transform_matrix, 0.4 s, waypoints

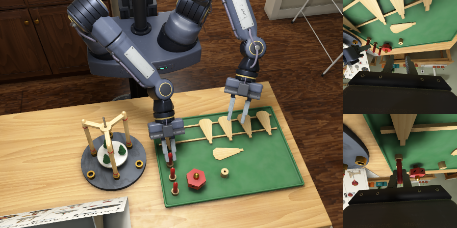R 611 21 65, 71 3 -71, -5 100 -1, 13. L 560 240 164, 63 -30 -71, 43 90 0, 32. Base. Camera 1182 -77 1082, -59 10 -80, 16 99 1
right matrix: -0.707 -0.048 0.706 0.611 -0.037 0.999 0.030 0.021 -0.707 -0.005 -0.708 0.065; gripper: 0.013
left matrix: -0.644 0.428 0.635 0.560 0.302 0.904 -0.303 0.240 -0.703 -0.003 -0.711 0.164; gripper: 0.032
base: 0.000 0.000 0.000

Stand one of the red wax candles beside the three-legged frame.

right matrix: -0.710 -0.043 0.703 0.569 -0.028 0.999 0.033 0.020 -0.704 0.004 -0.711 0.103; gripper: 0.000
left matrix: -0.644 0.428 0.634 0.563 0.302 0.904 -0.304 0.220 -0.703 -0.004 -0.711 0.157
